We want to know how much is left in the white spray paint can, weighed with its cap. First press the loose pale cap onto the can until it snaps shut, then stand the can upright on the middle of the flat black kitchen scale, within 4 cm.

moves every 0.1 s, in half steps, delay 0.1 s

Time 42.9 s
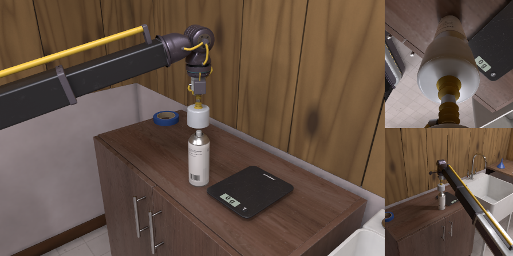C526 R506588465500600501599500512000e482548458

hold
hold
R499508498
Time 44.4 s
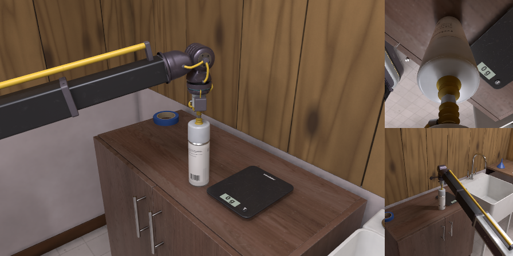C526 R507599465500600501599499511000e482559457

R500504500
R500510500
R500514500
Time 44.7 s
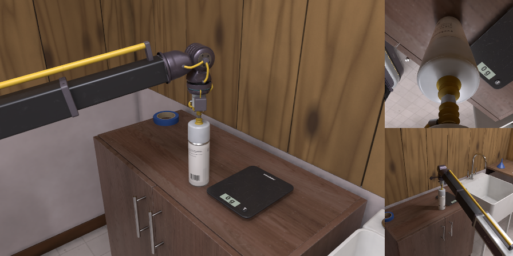C526 R507600465500600501599499511000e482559457

R500514500
R500518500
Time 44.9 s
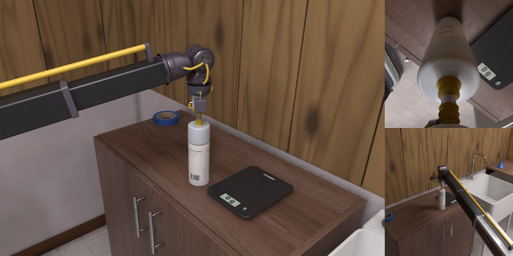C526 R506600465501600501599499511000e482560457

R500520500
R500522500
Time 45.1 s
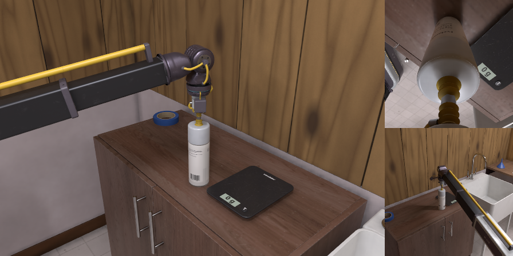C526 R506600465501600501599499511000e482560457

R500524500
hold
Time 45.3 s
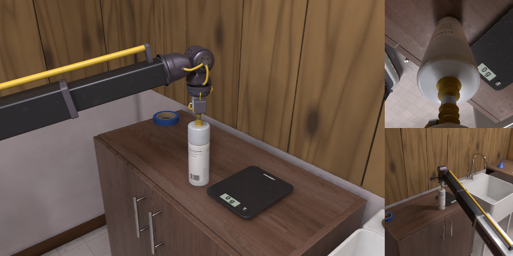C526 R506601465501600501599499511000e482561457

hold
hold
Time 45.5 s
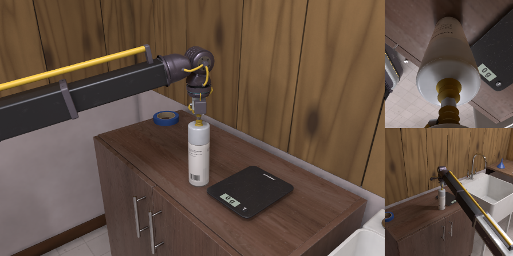C526 R506601465501600501599499511000e482561457

R500520500
R500522500
R500524500
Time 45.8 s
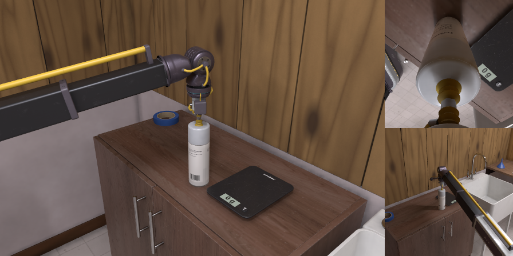C526 R506602465501600501599499511000e482561457

R501528502
R501528502
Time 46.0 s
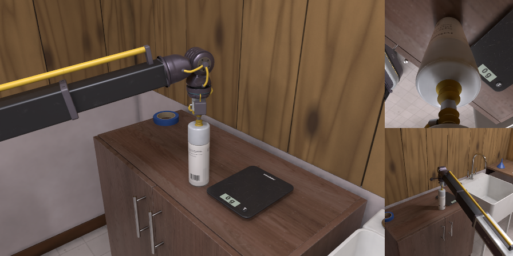C526 R506602465501600501599499511000e482562457

R500528500
hold
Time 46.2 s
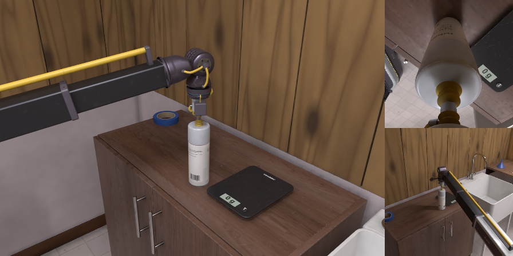C526 R506602465501600501599499511000e482562457

R500526500
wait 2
R500518500
R500510500
R500502500
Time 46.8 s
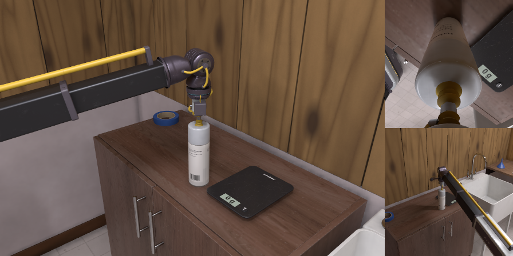C526 R506602465501600501599499511000e482562457

R500494500
R498486501
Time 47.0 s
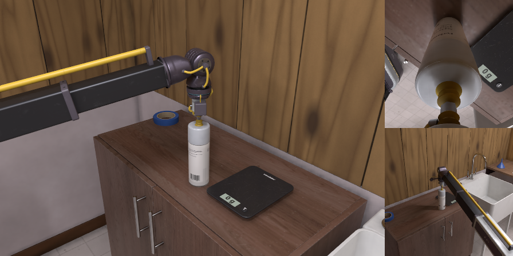C526 R507602465500600501599499511000e482561457

R498480501
R497478499
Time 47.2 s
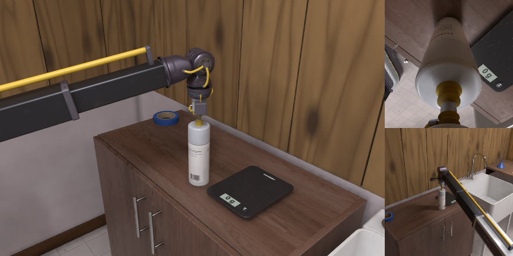C526 R506601465500600501599500511000e481560457

R500480500
R502482499
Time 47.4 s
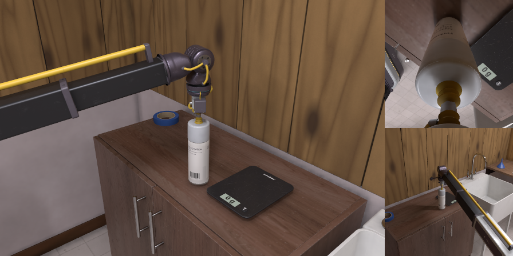C526 R506600465500600501599499511000e481559457

R500482500
R499484498
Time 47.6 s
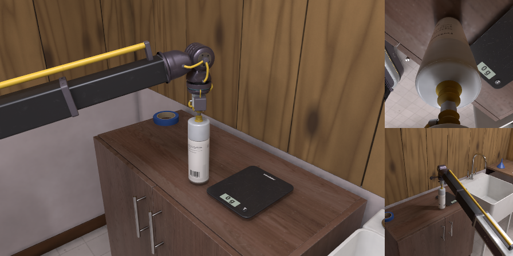C526 R506598465500600501599499511000e482557457

R499486498
R500490500
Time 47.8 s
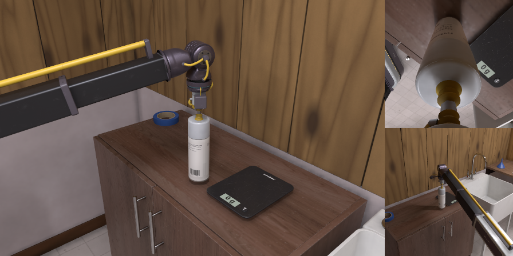C526 R506597465500600501599500511000e481556457

hold
hold
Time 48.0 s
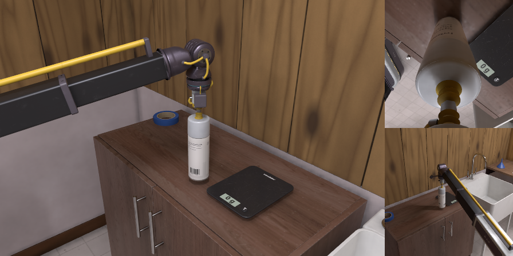C526 R506596465500600501599500511000e482556457

hold
R500492500
R502488499
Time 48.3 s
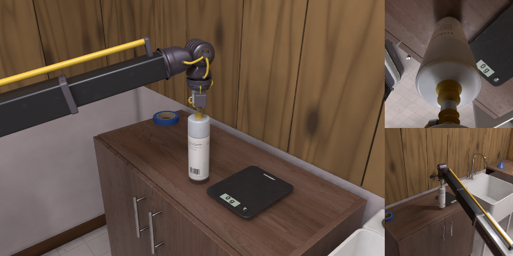C526 R506596465500600501599500511000e482556457

R504480498
R507478496
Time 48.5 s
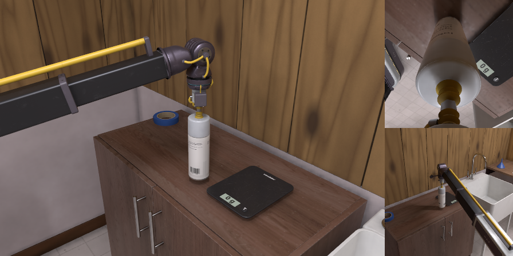C526 R507595465500600501599499511000e482555457

R515476494
R520476491
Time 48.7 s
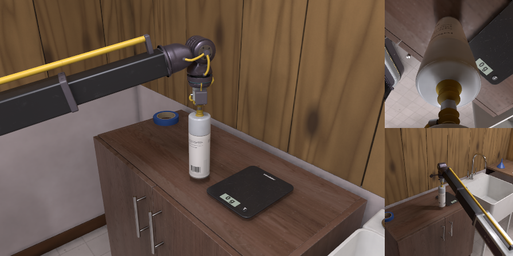C526 R507593465500600501599499511000e483553457

R528478489
R534480486
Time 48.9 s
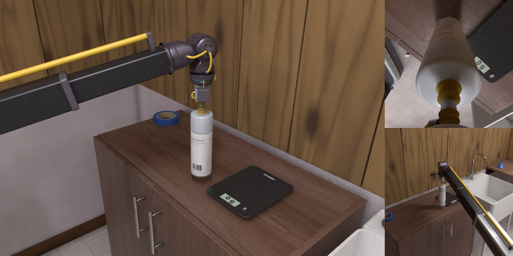C526 R510591464500600501599500511000e485551456

R539482483
R542484482
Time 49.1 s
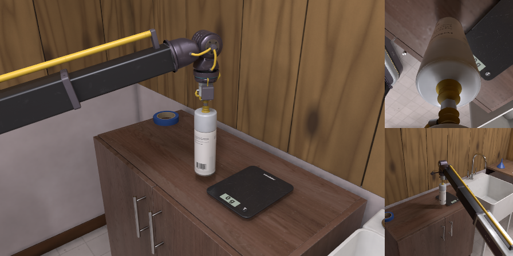C526 R513590462500600501599500512000e489550455

R547486481
R550488480
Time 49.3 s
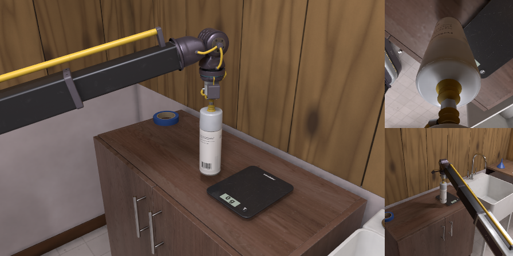C526 R517588461500600501599500511000e493548453

R553492480
R553494480
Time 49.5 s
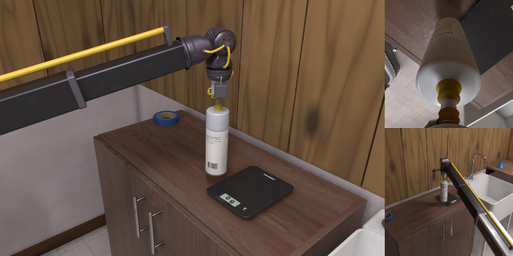C526 R522588459500600501599500512000e498548452

R553498480
R554500478
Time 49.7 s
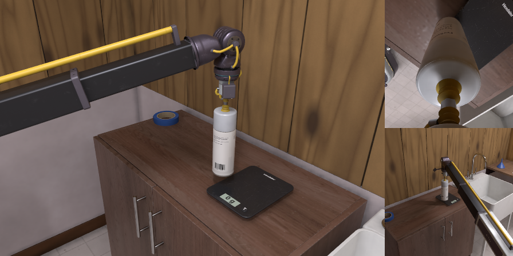C526 R527587457500600501599500512000e503548451

R552504479
R550506480
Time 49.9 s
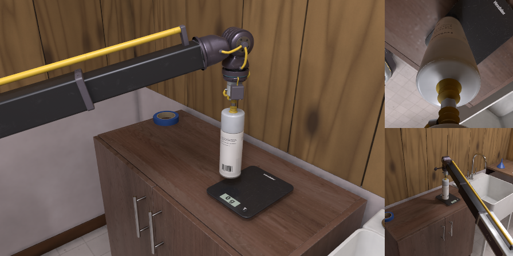C526 R532588455500600501599500511000e508548449

R544508481
R538508482
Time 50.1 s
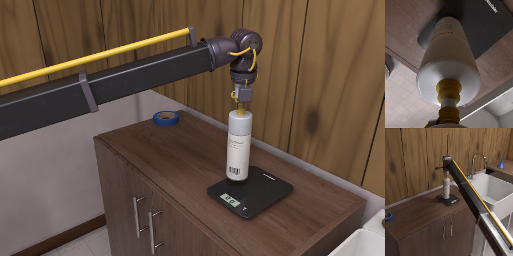C526 R537589453500600501599500512000e513549447

R531510486
R527512490
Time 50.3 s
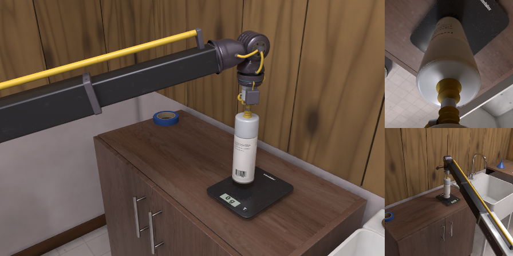C526 R541590451500600501599500511000e516550446

R520514491
R515516494
